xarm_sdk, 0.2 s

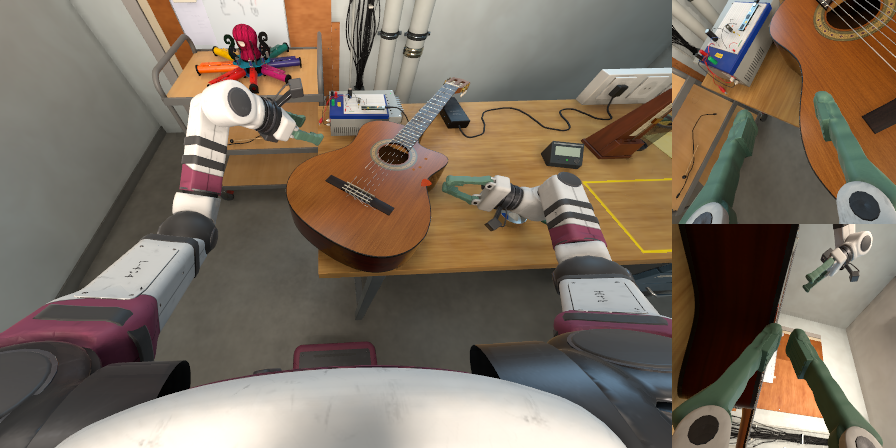R 500 -314 107, 35 94 0, 0 0 100, 7. L 622 45 193, 54 -57 -62, -79 -59 -16, 60. Camera 119 -3 540, 54 -2 -84, -5 -100 0
right.set_servo_cartesian([500.5, -313.5, 106.9, 90.0, 0.0, 159.5])
right.set_gripper_position(61)
left.set_servo_cartesian([622.0, 44.5, 192.6, -165.9, -50.0, -64.4])
left.set_gripper_position(510)

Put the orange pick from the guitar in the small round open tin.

right.set_servo_cartesian([505.4, -302.1, 100.1, 89.9, -0.1, 159.5])
right.set_gripper_position(73)
left.set_servo_cartesian([622.2, 44.5, 192.4, -165.9, -50.0, -64.4])
